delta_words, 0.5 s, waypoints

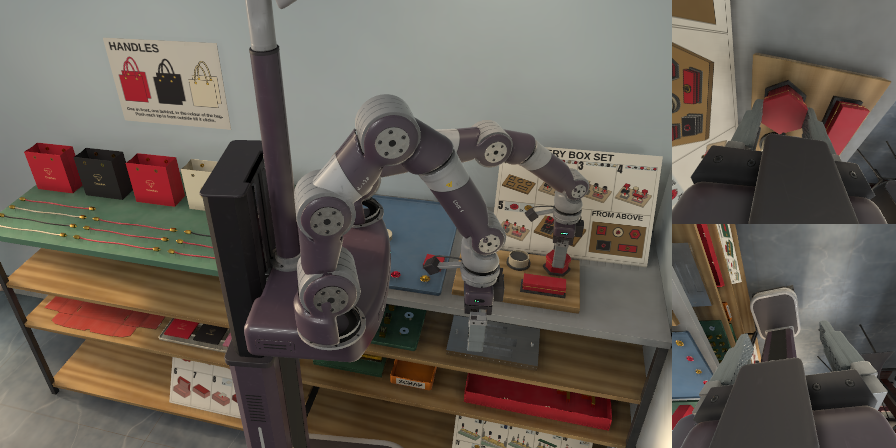R 220 871 893, 0 100 0, -15 0 -99, 94. L 537 1058 1335, 0 100 0, -30 0 -95, 55. Base. Camera 1122, -3 57 82, 100 6 0

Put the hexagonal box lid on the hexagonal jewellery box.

R right 0 tipaway 0 L down 6 near 1 ccw 1 close 6 B500500500
